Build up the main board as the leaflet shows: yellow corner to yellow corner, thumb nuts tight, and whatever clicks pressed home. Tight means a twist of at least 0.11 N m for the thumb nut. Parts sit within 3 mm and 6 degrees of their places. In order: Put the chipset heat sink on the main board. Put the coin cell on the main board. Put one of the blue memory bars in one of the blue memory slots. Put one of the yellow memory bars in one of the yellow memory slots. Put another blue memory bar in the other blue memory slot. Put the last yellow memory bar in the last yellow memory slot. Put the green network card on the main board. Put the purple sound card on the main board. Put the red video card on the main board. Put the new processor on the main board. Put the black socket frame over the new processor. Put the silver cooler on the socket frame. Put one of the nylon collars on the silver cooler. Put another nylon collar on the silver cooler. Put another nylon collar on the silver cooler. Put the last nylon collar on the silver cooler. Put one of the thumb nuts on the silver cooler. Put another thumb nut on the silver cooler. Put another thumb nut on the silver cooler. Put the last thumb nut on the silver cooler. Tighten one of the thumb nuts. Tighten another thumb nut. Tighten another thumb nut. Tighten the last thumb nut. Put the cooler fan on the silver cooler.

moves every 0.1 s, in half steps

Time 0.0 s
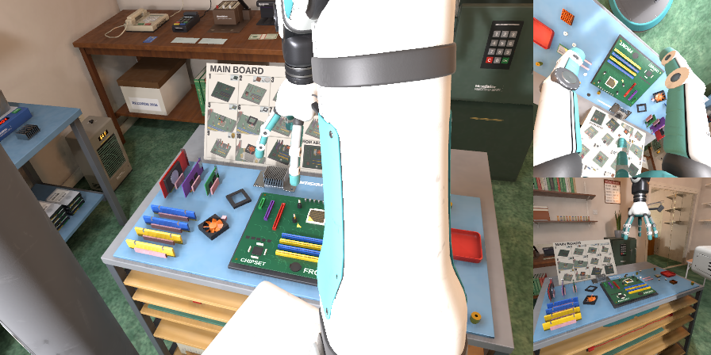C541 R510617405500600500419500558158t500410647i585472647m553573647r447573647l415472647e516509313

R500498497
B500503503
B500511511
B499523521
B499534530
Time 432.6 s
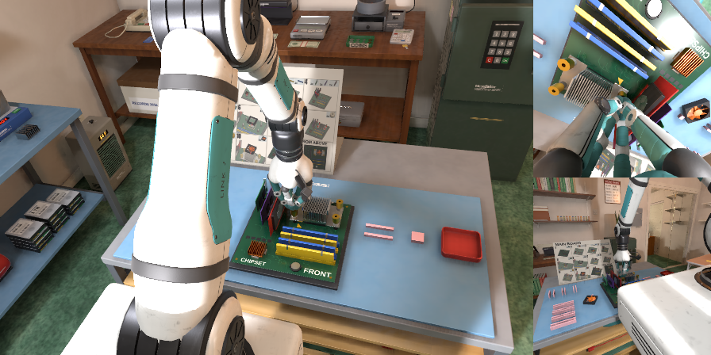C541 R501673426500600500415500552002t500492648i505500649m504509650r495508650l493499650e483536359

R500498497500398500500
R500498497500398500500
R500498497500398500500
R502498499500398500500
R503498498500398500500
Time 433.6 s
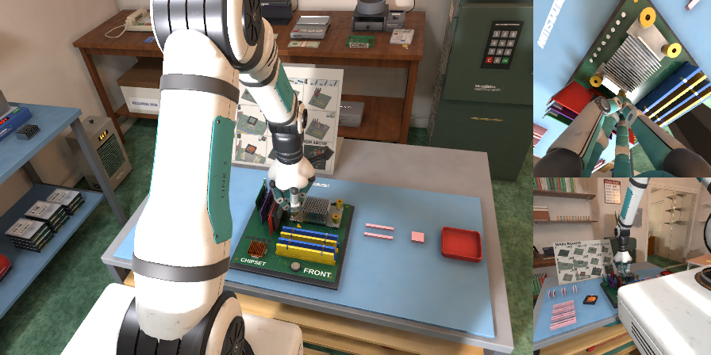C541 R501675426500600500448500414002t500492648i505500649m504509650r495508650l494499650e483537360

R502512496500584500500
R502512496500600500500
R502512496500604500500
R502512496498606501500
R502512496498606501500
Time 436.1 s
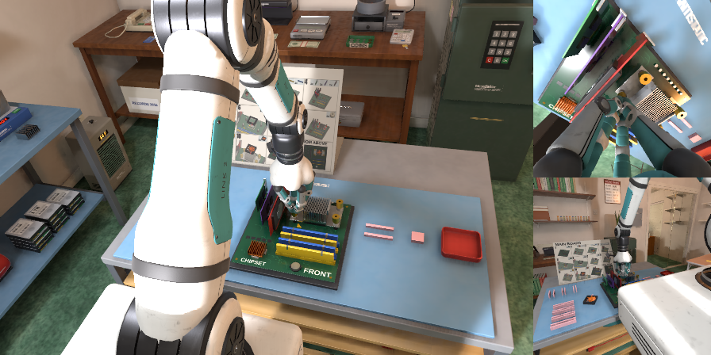C541 R501675425500600500583500444002t500492648i505500649m504509650r495509650l494499650e483537360

R499514496500604500500
R499514496500604500500
R499514496500604500500
R500514497500592500500
R500514497500554500500
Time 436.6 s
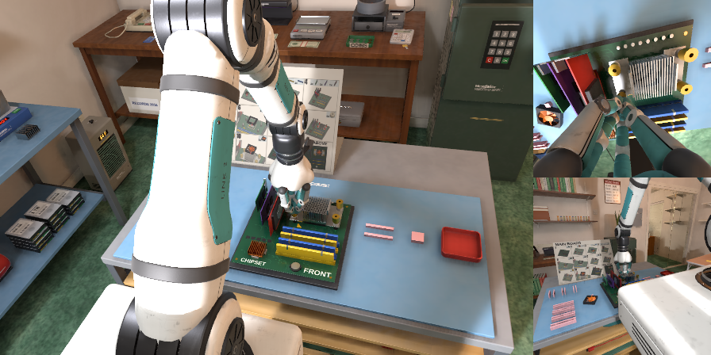C541 R501675425500600500505500400002t500492648i505500649m504509650r495509650l494499650e483537360

hold
R502512496499504498500
hold
hold
R502500496
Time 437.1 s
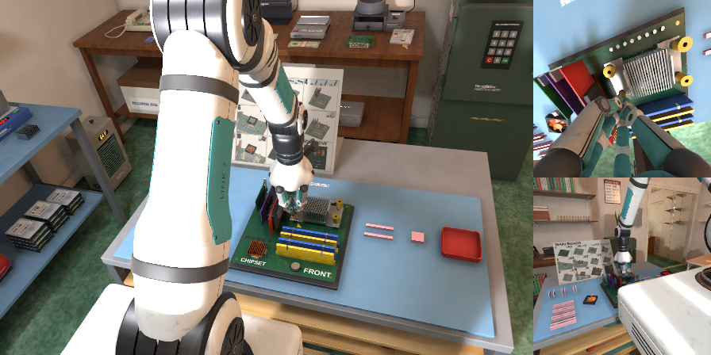C541 R501675425500600501497501400002t500492648i505500649m504509650r495509650l494499650e483537360

R503488498497494500500
R502486499500458500500i461511469
R500488500500420500500i461511469m478467470l539511469
R499494496500402500500t500523484i468509477m480470473r520472473l535510474
R500498497500398500500t500509492i485503489m491485487r510486487l516504488
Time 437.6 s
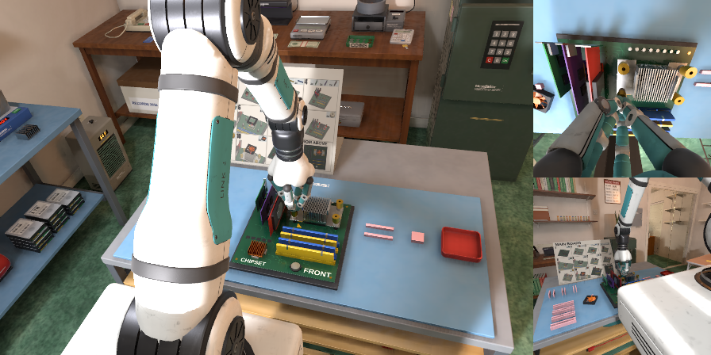C541 R501673425500600500546500411002t500492648i505500649m504509650r495508650l493499650e483536359

R500498497500398500500t500495499i505497498m503501497r499500496l497498496
R500498497500398500500t500493499i508496498m506505498r497504497l490496498
R500498497500398500500t500505499i501499500m499497500r502497501l498499501
R502500499501398502500t500506500i494502500m495492501r504494501l507502501
R502500499501398502500m495493499r504494499
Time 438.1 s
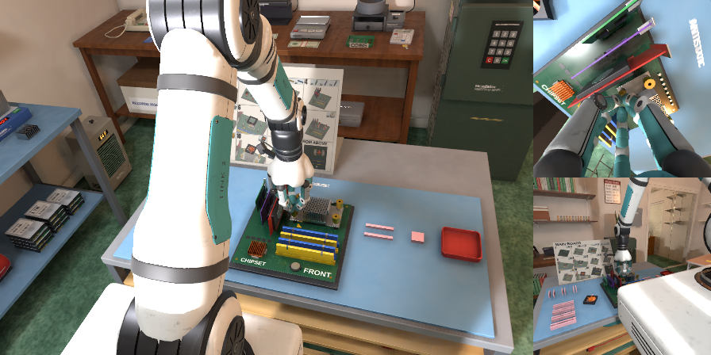C541 R501673425500600500599500488007t500490648i511497651m507511651r493509650l487496652e483536359

R502498499500398500500t500506499m494492498r505493499
R500498497500398500500t500508495i485504493m490486492r509488494l516506492
R500498497500398500500t500517489i472509484m482475484r517477486l529510483
R500500497500398500500t500525482i460512472m475465471r524467472l540513471
R500502497500398500500t500527481i457514467m472462466r525464468l543514467
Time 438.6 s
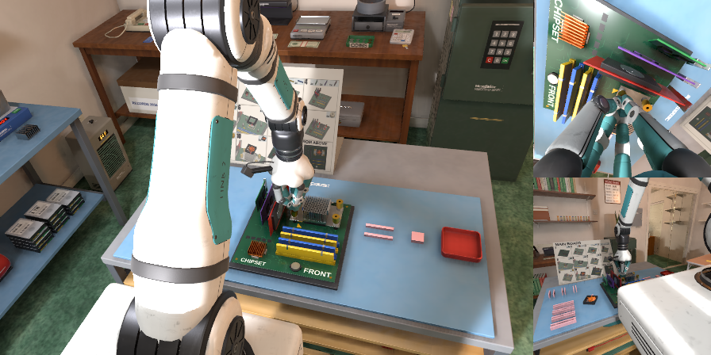C541 R501673425500600500566500575001t500492647i507498651m506508652r496506651l493497651e483536359

R500502497500398500500t500526481i458513467r525464467l542514467
R502500499500398500500
R502498499500398500500r524465468
R502498496500398500500
R502498496500398500500
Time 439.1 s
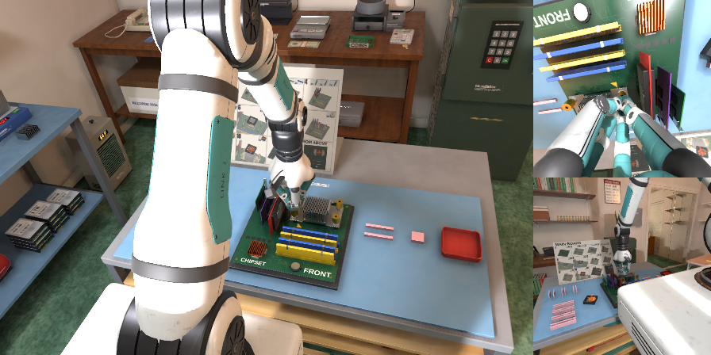C541 R501674425500600500476500597000t500492647i507498651m506507652r497506650l493497650e483536359

R500498497500398500500
R502498499500398500500
R502498499500396500500
R500498497500396500500
R500498497500398500500
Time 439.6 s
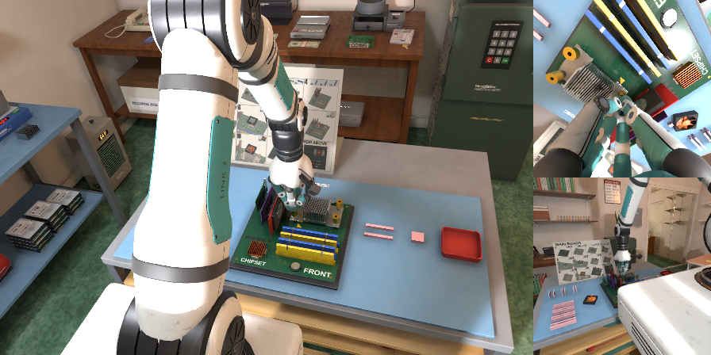C541 R501674426500600500406500534000t500492647i507498651m506507652r497506650l493497650e483536359

R500500497500398500500
R500500497500398500500
R502498499500398500500
R502498499500398500500
R500498497501398502500
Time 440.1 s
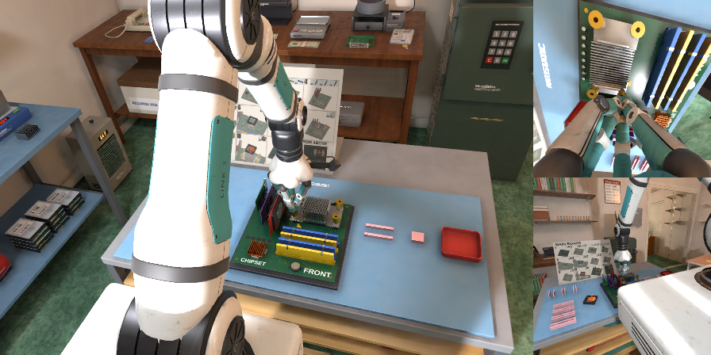C541 R501674426500600499418500442000t500492647i507498651m506507652r497506650l493497650e483536359

R500500497501408502500
R502510496500446500500
R501520494500492500500
R500514497502544499500
R500508497502584499500
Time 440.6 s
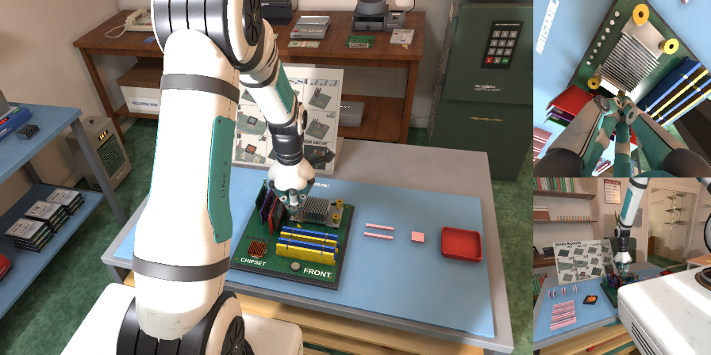C541 R501676425500600500438500421000t500492647i507498651m506507652r497506650l493498650e483537360

R500508497500600500500
R500508497500604500500m472463466
R502508496500606500500
R502508496500606500500
R502508496500604500500
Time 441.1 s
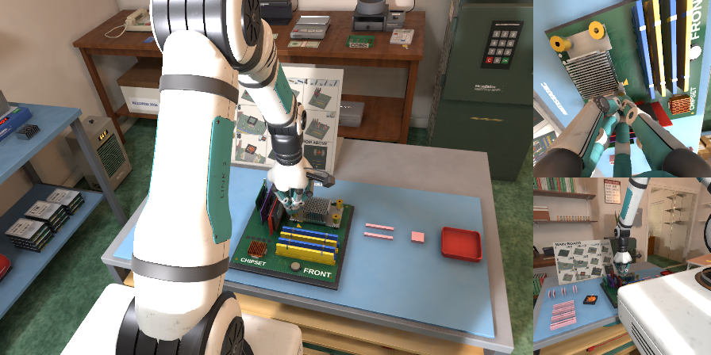C541 R501676425500600500400500505000t500492647i507498651m506507652r497506650l493498650e483537360

R502510496500604500500
R504510495500604500500
R504510495500604500500
R503510493500606500500
R501510494498606501500
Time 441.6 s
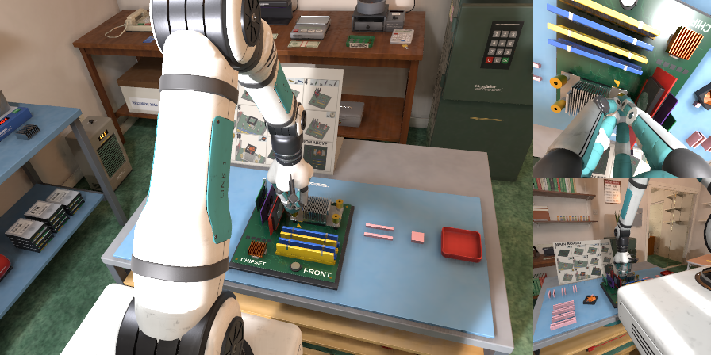C541 R501676426500600500448500585000t500492647i507498650m506507652r497506650l493498650e483537360

R503510493498604501500
R503510493500604500500
R503510493500604500500
R503510493498604501500
R503510493498606501500
